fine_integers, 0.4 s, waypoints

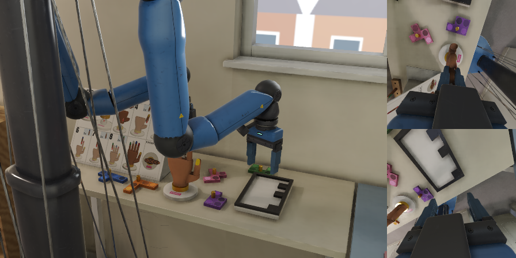R 390 -341 179, 0 0 -100, -21 -98 0, 74. L 371 -67 193, 1 -7 -100, -98 -17 0, 14. Base. Camera -655 -769 741, 78 50 -37, 54 -84 0
39010,-34134,17907,31220,-3290,-29,7412,37073,-6673,19312,23724,-19908,852,1402,0,0,0

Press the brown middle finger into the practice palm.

39004,-34127,17916,31220,-3289,-26,7412,37097,-6622,18733,23726,-19908,848,44,-7,0,-1
